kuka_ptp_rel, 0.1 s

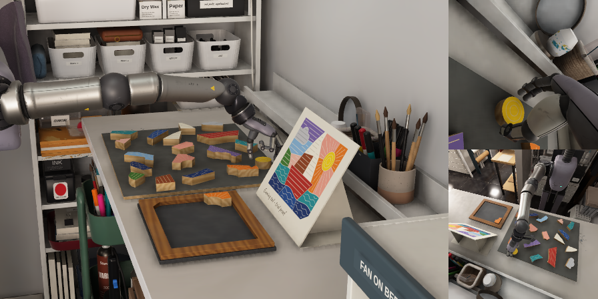R joints 99 9 46 26 -71 -50 41, 737 -172 38, 0 0 -100, 94 -34 0, 51, tips 13 8 105, 20 71 106, 5 71 105, -8 34 56. Torso joints 770. Base. Camera 120 -1895 675, 27 91 -32, 96 -28 0

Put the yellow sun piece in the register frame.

PTP_REL {A1 -0.70, A2 -0.47, A3 0.24, A4 -1.39, A5 0.29, A6 -0.10, A7 -0.74}
